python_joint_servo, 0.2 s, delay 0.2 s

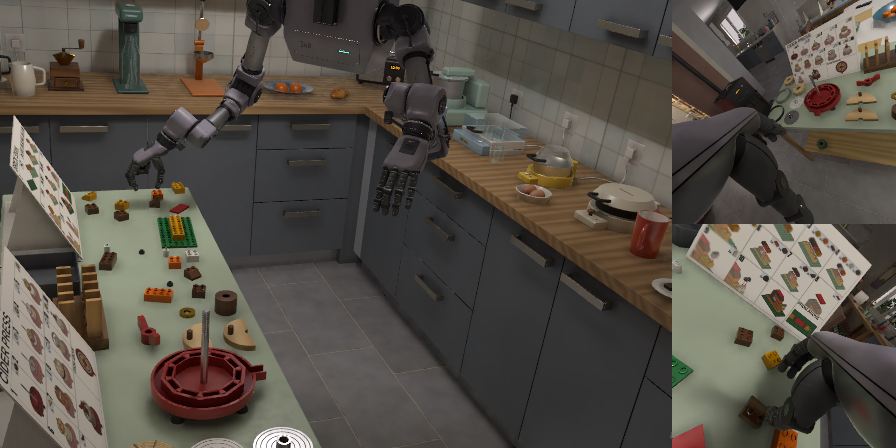R joints -26 22 106 -14 -59 65, 317 -447 906, 0 0 -100, 69 -72 0, 48, tips 14 15 124, 23 79 125, 5 79 125, -11 40 66, -27 38 59. L joints 31 27 97 27 -90 3, 593 425 1179, 0 0 -100, -100 0 0, 96, tips 15 12 123, 26 -105 124, 5 -106 125, -16 -106 122, -40 -102 103. Torso joints 794. Base. Camera 1951 870 1730, -85 -35 -40, -42 90 10
right.servo_j([-0.459, 0.380, 1.846, -0.245, -1.024, 1.133])
right.gripper.move(0.048)
right.move_thumb(0.014, 0.015, 0.124)
right.move_index(0.023, 0.079, 0.125)
right.move_middle(0.005, 0.079, 0.125)
right.move_ring(-0.011, 0.040, 0.066)
right.move_little(-0.027, 0.038, 0.059)
left.servo_j([0.534, 0.475, 1.692, 0.472, -1.567, 0.055])
left.gripper.move(0.096)
left.move_thumb(0.015, 0.012, 0.123)
left.move_index(0.026, -0.105, 0.124)
left.move_middle(0.005, -0.106, 0.125)
left.move_ring(-0.016, -0.106, 0.122)
left.move_little(-0.040, -0.102, 0.103)
torso.move(0.794)
base.move(0.000, 0.000, 0.000)

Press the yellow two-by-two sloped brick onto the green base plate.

right.servo_j([-0.471, 0.518, 1.819, -0.092, -0.912, 1.038])
right.move_index(0.023, 0.078, 0.125)
left.servo_j([0.534, 0.476, 1.692, 0.473, -1.567, 0.055])
